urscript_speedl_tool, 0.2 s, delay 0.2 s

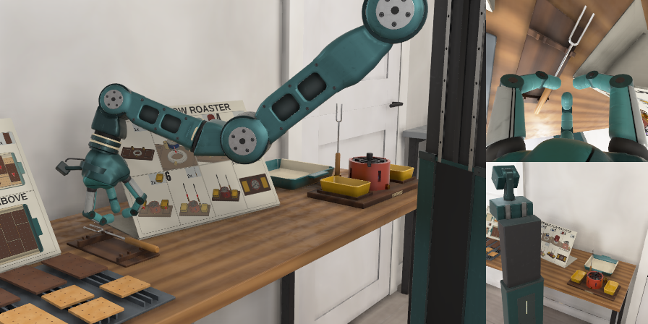R -261 347 1148, 12 95 30, 64 -31 70, 22, tips 0 -19 137, 17 10 137, -16 10 136. Base. Camera 408, 0 20 98, 100 0 0

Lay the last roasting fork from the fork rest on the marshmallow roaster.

speedl(in_tool([-0.001, -0.002, 0.003, 0.00, 0.00, 0.00]), a=5)
rq_move(217)
set_thumb([0.000, 0.000, 0.000])
set_index([0.000, 0.000, 0.000])
set_middle([0.000, 0.000, 0.000])
set_base([0.000, 0.000, 0.00])
